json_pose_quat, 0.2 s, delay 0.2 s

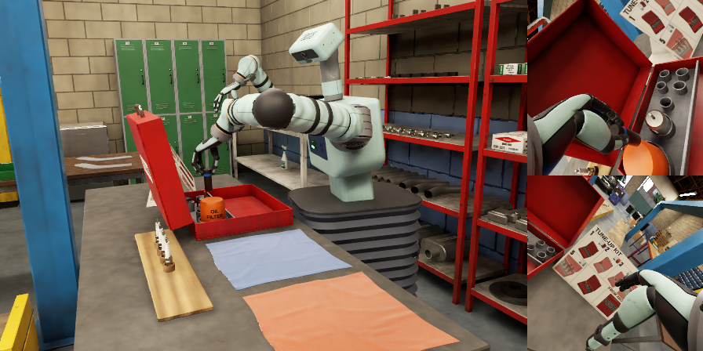R 349 -440 335, 0 0 -100, 100 0 0, 81, tips 13 -10 103, 18 89 104, 3 90 105. L 470 61 185, -2 -3 -100, -95 32 1, 15, tips 12 -24 104, 18 -49 105, 3 -54 105. Base. Camera 518 1314 448, -17 -96 -22, -98 18 -3
{"right": {"position": [0.349, -0.440, 0.335], "rotation": [0.002, -0.707, -0.707, 0.000], "gripper": 0.081, "thumb": [0.013, -0.010, 0.103], "index": [0.018, 0.089, 0.104], "middle": [0.003, 0.090, 0.105]}, "left": {"position": [0.470, 0.061, 0.185], "rotation": [0.017, 0.584, -0.811, 0.009], "gripper": 0.015, "thumb": [0.012, -0.024, 0.104], "index": [0.018, -0.049, 0.105], "middle": [0.003, -0.054, 0.105]}, "base": [0.000, 0.000, 0.000]}

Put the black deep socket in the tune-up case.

{"right": {"position": [0.348, -0.440, 0.335], "rotation": [0.002, -0.707, -0.707, -0.001]}, "left": {"position": [0.485, -0.016, 0.184], "rotation": [0.015, 0.620, -0.784, 0.012], "gripper": 0.000, "thumb": [0.013, -0.037, 0.100], "index": [0.017, -0.042, 0.102], "middle": [0.004, -0.049, 0.103]}}
